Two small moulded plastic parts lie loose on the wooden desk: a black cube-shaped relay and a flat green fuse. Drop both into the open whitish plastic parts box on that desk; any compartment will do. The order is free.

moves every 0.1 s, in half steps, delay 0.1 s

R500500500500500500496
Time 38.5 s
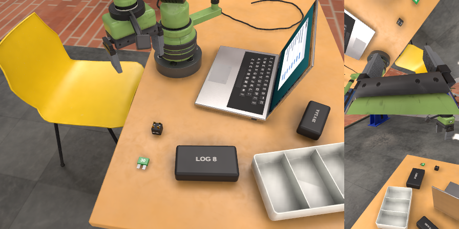C550 R475587367500600500414500448094

R500510500500504500500
R500526498500512500492
R502544498500520500500
R502558498500526500495
R504570497500532500500
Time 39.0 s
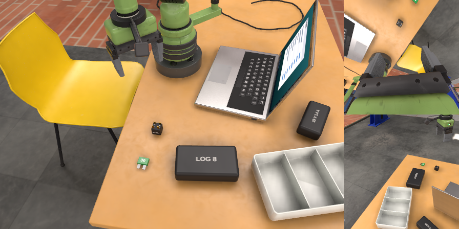C550 R475592366500600500411500454081

R503580495500536500496
R503586495500540500500
R503590495500542500496
R502592498500542500500
R502594498500542500495
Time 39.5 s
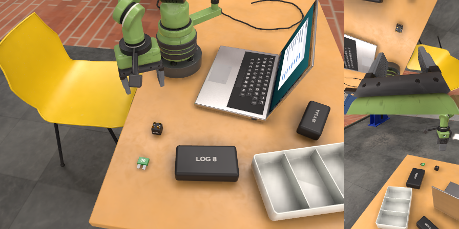C550 R475610365500600500402500482073

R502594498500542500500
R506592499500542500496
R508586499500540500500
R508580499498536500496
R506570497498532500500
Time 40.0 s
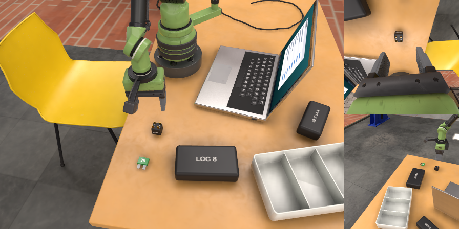C550 R476628365500600500400500510060

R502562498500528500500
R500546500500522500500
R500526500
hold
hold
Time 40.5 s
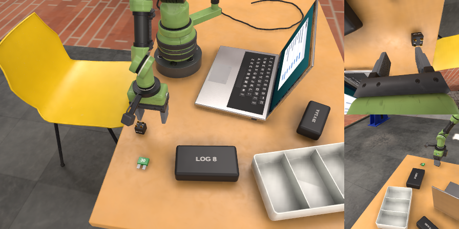C550 R477637365500600500403500523060

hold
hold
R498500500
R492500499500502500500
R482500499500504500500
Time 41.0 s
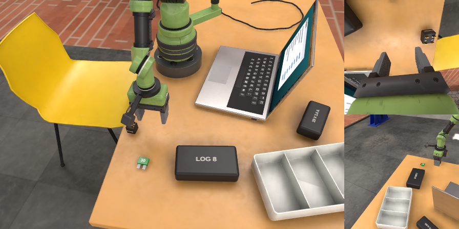C550 R476637365500600500403500524060

R472500500500506500500
R464502499500506500500
R456504500500506500500
R454508501500506500500
R456518502500506500500
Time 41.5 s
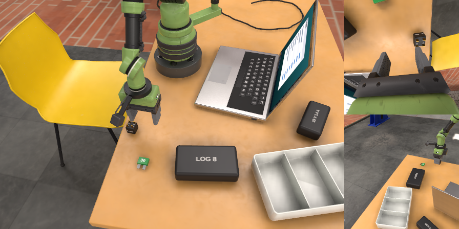C550 R470637365500600500404500527060

R462526502500506500500
R472536500
R480542501
R488546502
R494544499
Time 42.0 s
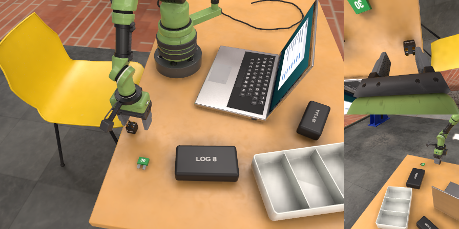C550 R463643365500600500405500530060

R498548500
R500500500500500500500
hold
hold
R504498499499498496500
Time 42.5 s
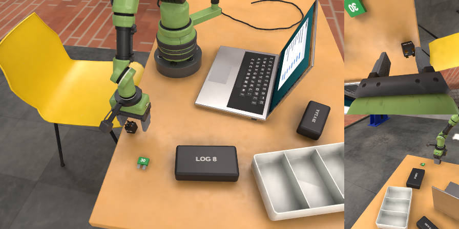C550 R462644365496600501405496531061

hold
hold
hold
hold
hold
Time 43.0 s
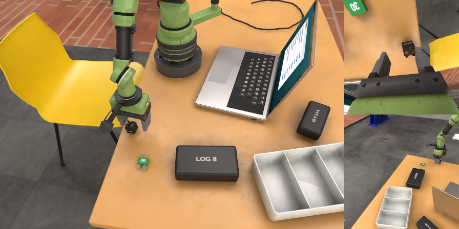C550 R463643365498600501405497531060

hold
hold
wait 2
R498498500
R498494500
R494490501500502498500
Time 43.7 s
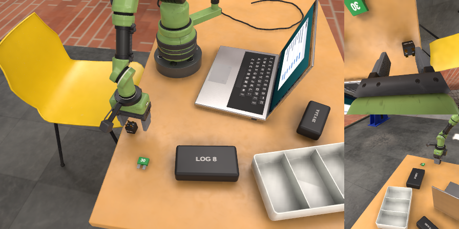C550 R463643365498600500405498530060

R490490501500504498500
R486492502500504498500
R482496503498506498500
R482500503498506498500
R482504503498506498500
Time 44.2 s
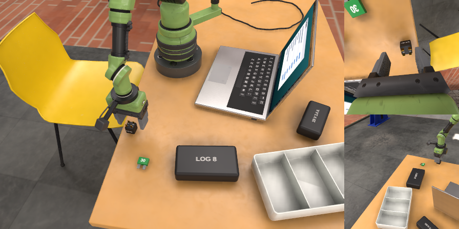C550 R460642365499600500406500533060

R486506502
R490508501500504498500
hold
hold
hold
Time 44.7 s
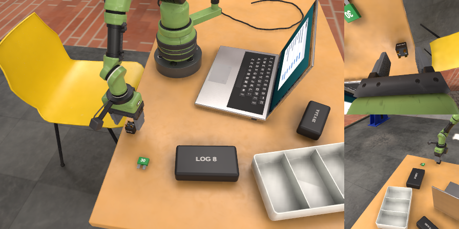C550 R458643365501600499407501536060

hold
R498506500
R498514500500500500497
R498520500
R498524502
R498526502500500502500
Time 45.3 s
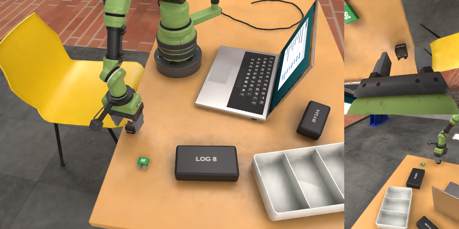C550 R458644365501600499407501536057

R498528500500498502497
R500528500
R500524500
hold
hold
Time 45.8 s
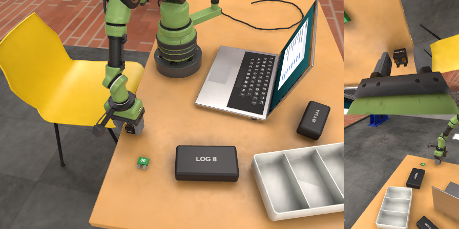C550 R458650366500600499406500535054

hold
R500502500500500500494
hold
R500500500500500500494
R500500500
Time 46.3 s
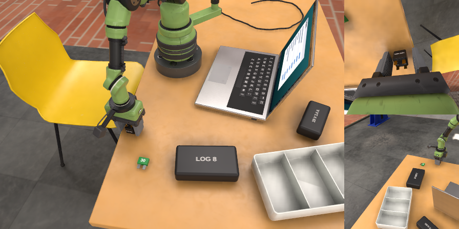C550 R458651366500600499406500535048

R500500500500500500494
hold
R500500500500500500494
hold
R500500500500500500494
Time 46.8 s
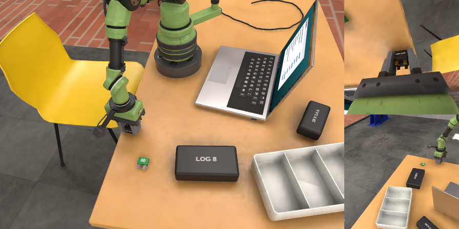C550 R458651366500600499406500535030

hold
hold
hold
R502482500500500500494
R506466497
R511450494
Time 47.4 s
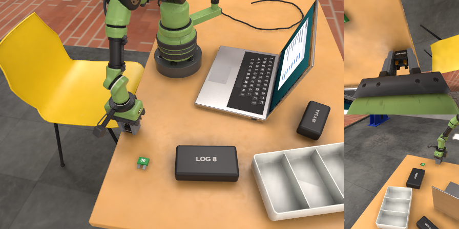C550 R458650366500600499406500535028

R519442489
R528438484498498500500
R539436478494494501500
R550440472490492501500
R560442467486490500500
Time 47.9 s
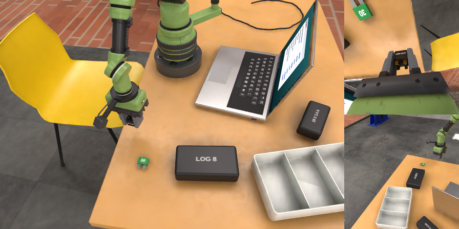C550 R464637362499600497406500533027

R567448464486490500500
R575452459484488500500
R582460455482488501500
R588466453480486501500
R594470450480486501500
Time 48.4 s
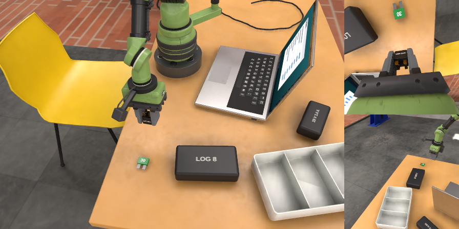C550 R479627354499599485403503525027

R597474447480484501500
R601478445478484501500
R603482444478484501500
R603484444478484501500
R603488446478484501500
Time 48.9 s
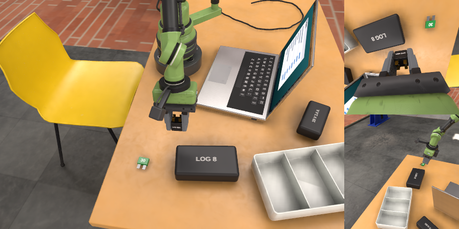C550 R499623343500596471401504514027

R604492448476484502500
R602496449476484502500
R602500451476484502500
R600504453478484501500
R599508455478484501500
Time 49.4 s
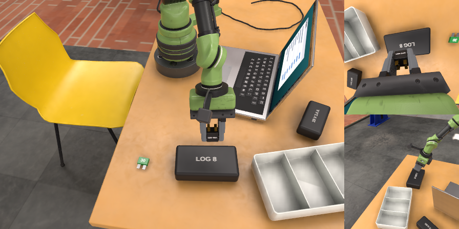C550 R517622334502591458400503504027

R597512457480484501500
R591514458480484501500
R587518459482486501500
R584520463482486501500
R578524466482488501500
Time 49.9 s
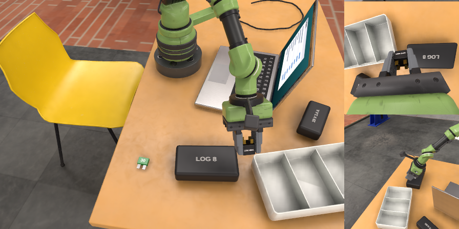C550 R536625325506585447400502493027

R573526471484490500500
R567530474486490500500
R557530477
R548530483494496501500
R532522487
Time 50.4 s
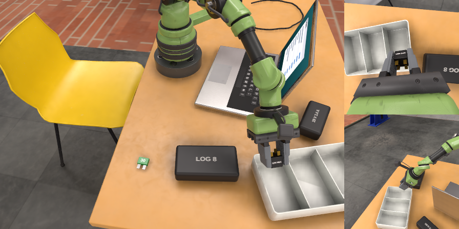C550 R550630320509579440401501486027

R517512493
hold
hold
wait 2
R500508500
R500514498
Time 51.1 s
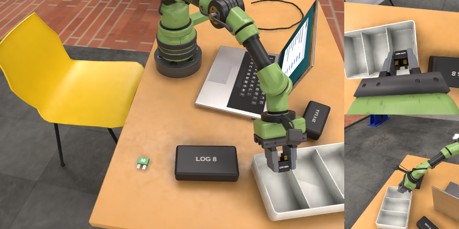C550 R552632319509579439401500486027

R499522496
R501528496
R501530496
R502534498498498500500
R502532498
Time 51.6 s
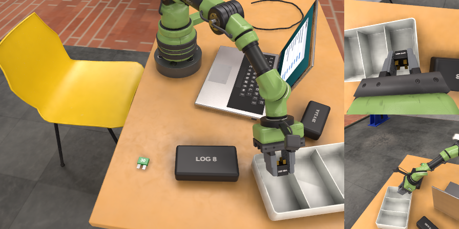C550 R553636318509579439401500486027

R499532496
R499528496
R499524496
hold
hold
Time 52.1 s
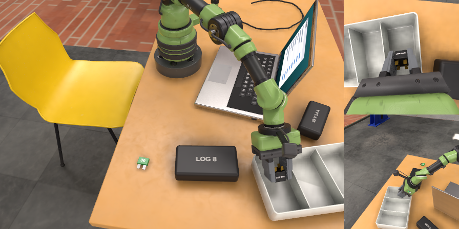C550 R553642318509578439401500485027

R500504500
hold
hold
hold
R500500500500500500514
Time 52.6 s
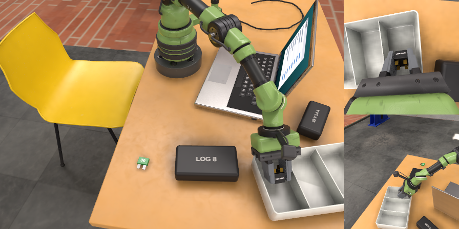C550 R553643318509578439401500485027

R500500500500500500511
hold
hold
hold
hold
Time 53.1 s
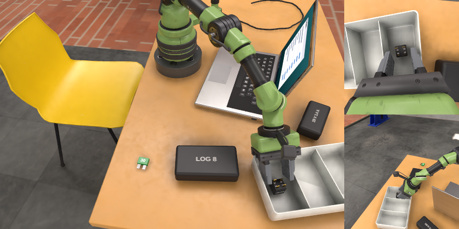C550 R553643318509578439401500485041

hold
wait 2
R501484504
R499470508
R498452514
R497444519
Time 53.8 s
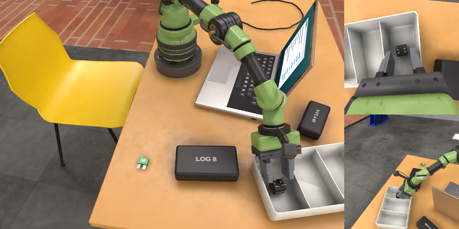C550 R553642318509578439401500485038

R497444519502500500500
R496450515
R498466510
hold
R500492502
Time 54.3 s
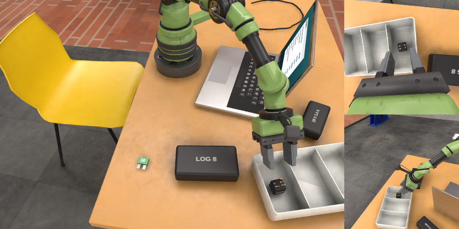C550 R552631321509579439401500485038

hold
hold
hold
R486496504504504499500
R471490508508506499503
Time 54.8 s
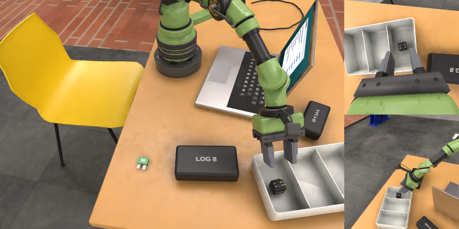C550 R552630321509579439401500485038

R455486511512508498500
R443486514514508498500
R436486516516510500500
R430486516518512499505
R424488519520512499500
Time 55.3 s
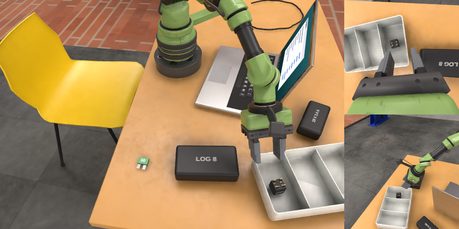C550 R542628324507584446400502491047

R418490520522512499503
R414492521524514498500
R410494521524514500503
R408494520524514500500
R406496520524514498503
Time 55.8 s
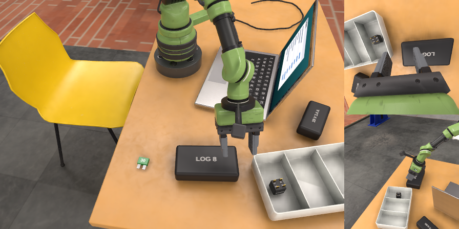C550 R527626327504590457400504500052

R402498521526514498500
R400500521526514498503
R400502519524514498500
R402504519524514500500
R404508518524514500500
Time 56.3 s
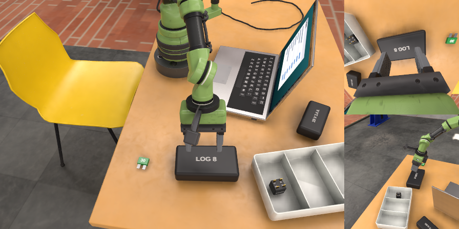C550 R508626331502596473401504510058

R406512518524514500500
R408516518522514499500
R409520515520512499500
R413524515518512499500
R419530514516510500500
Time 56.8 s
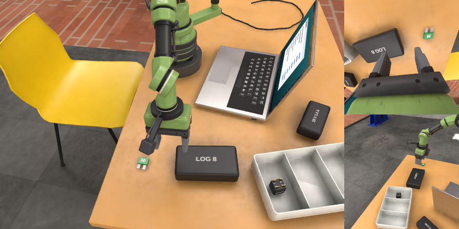C550 R489628335500599489402503520058

R425534513514510500500
R433540512512508500500
R443544508
R453548507
R466548503
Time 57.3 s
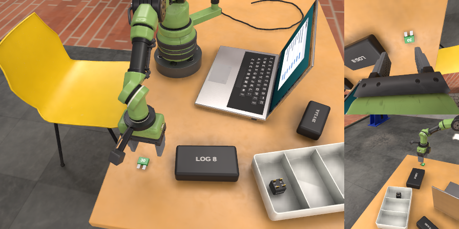C550 R474635337501600498403501526058

R478544501
R488532502
R494518501
hold
hold
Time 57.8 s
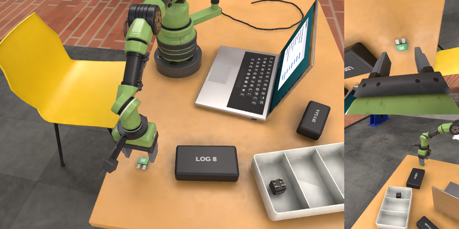C550 R469643338500600499403501526058

hold
R500504500502500500500
R498510500502500500497
R498516500
R498520500500498502500
